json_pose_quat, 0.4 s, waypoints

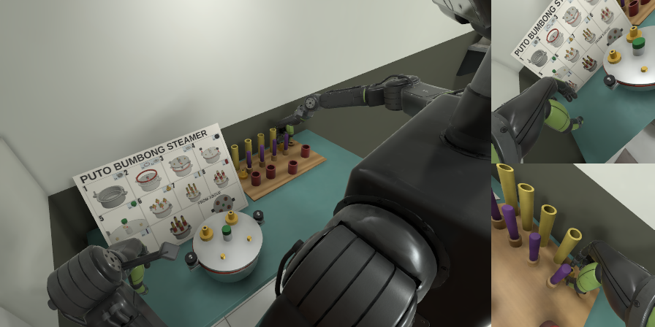R 610 -338 861, -5 19 -98, 97 25 0, 10, tips 15 29 124, 16 65 125, 6 43 74, -10 40 66, -21 39 60. L 369 368 973, 0 0 -100, -93 36 0, 41, tips 15 -19 124, 23 -75 125, 6 -75 125, -10 -40 66, -22 -39 60. Base. Camera 11 356 1470, 61 -49 -62, -66 -75 -6
{"right": {"position": [0.610, -0.338, 0.861], "rotation": [0.077, -0.608, -0.788, -0.061], "gripper": 0.010, "thumb": [0.015, 0.029, 0.124], "index": [0.016, 0.065, 0.125], "middle": [0.006, 0.043, 0.074], "ring": [-0.010, 0.040, 0.066], "little": [-0.021, 0.039, 0.060]}, "left": {"position": [0.369, 0.368, 0.973], "rotation": [0.001, -0.568, 0.823, 0.001], "gripper": 0.041, "thumb": [0.015, -0.019, 0.124], "index": [0.023, -0.075, 0.125], "middle": [0.006, -0.075, 0.125], "ring": [-0.010, -0.040, 0.066], "little": [-0.022, -0.039, 0.060]}, "base": [0.000, 0.000, 0.000]}

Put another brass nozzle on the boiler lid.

{"right": {"gripper": 0.000, "thumb": [0.016, 0.039, 0.122], "index": [0.017, 0.055, 0.123], "middle": [0.006, 0.043, 0.072], "ring": [-0.010, 0.040, 0.064], "little": [-0.021, 0.039, 0.057]}, "left": {"index": [0.023, -0.074, 0.125], "little": [-0.021, -0.039, 0.060]}}
